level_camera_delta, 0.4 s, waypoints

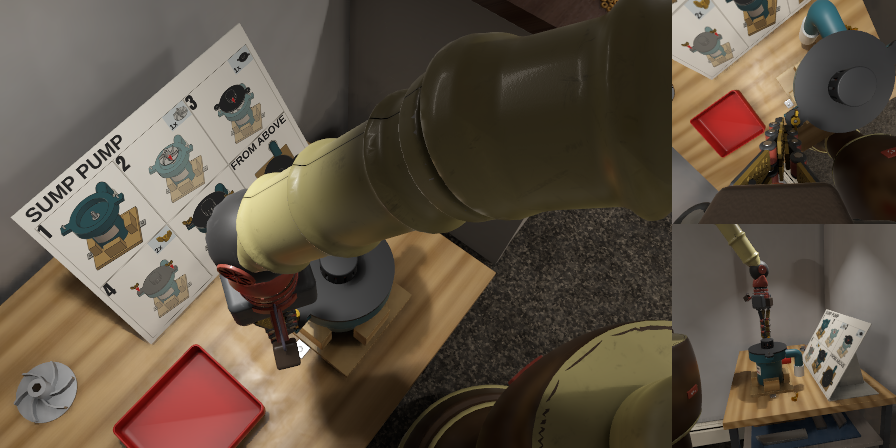R -73 749 218, 0 100 0, 95 0 32, 0. Camera 942, 0 90 44, 100 1 0

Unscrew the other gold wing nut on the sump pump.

R539499515499484500501
